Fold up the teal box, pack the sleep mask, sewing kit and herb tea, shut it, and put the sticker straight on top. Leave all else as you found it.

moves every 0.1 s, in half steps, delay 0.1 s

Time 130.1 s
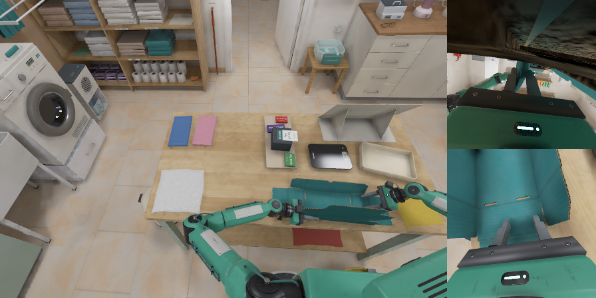C554 R664775361436576509514500599050e738696280 L601766343597521487513500599018e462732320

L500500500500500500497
L500500500
L500500500500500500497
hold
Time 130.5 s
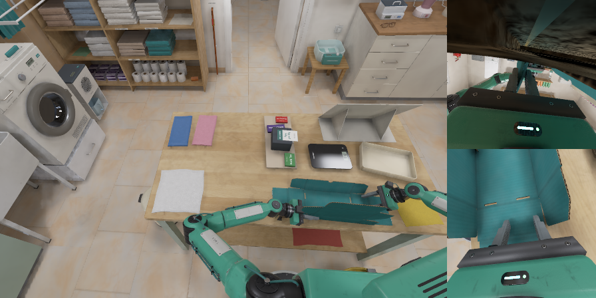C554 R664775361436576509514500599050e738696280 L601766343597521487513500599013e462732320

L500500500500500500497
hold
L500500500500502500497
hold
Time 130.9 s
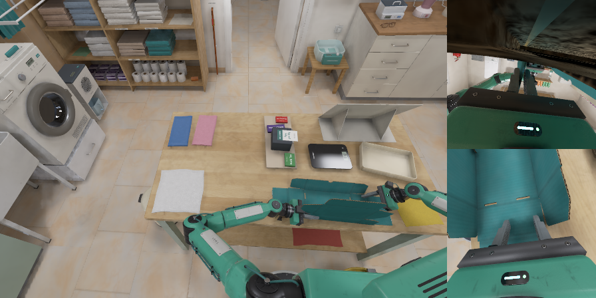C554 R664775361436576509514500599050e738696280 L601766343597521488513499599009e462732320

hold
hold
L478498494498502503540
L454496491498502506540
L439496495500502507540e456460485
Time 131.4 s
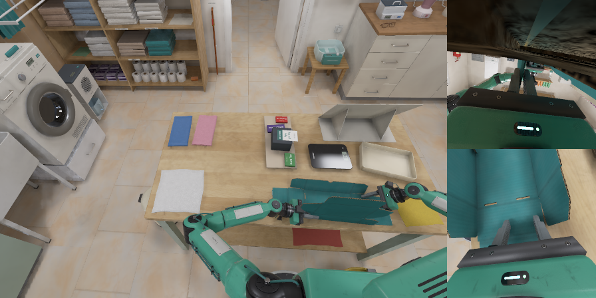C554 R664775361435576509514500599050e738696280 L598765342597523487513500599028e458729319

L440496501501500508531
L444496506502500511500
L445496512500502510500
L445496514500502510500
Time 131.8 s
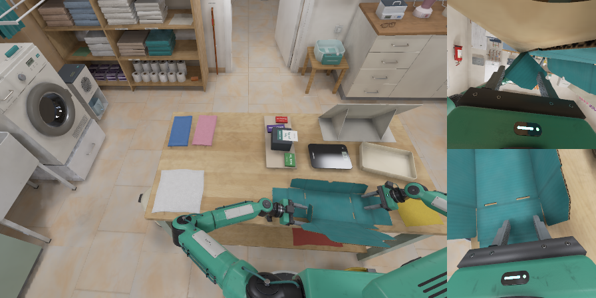C554 R664775361436576509514500599050e738696280 L585765343595529487513500599069e450721316

L444496516502500511500
L447496518502500511500
L455498524501500508493
L474498536501502506500
